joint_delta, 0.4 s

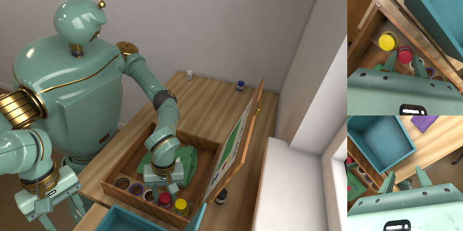R joints 143 78 -111 130 -123 110 28, 447 -345 163, 23 -5 -97, -22 -97 0, 55. L joints 87 -16 -60 57 96 -124 -128, 572 -126 60, 8 -11 -99, -80 -60 0, 42. Torso joints 182. Base. Camera 778 -419 672, -40 67 -63, 85 53 1

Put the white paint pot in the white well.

L534505511516560448546500 B500500500
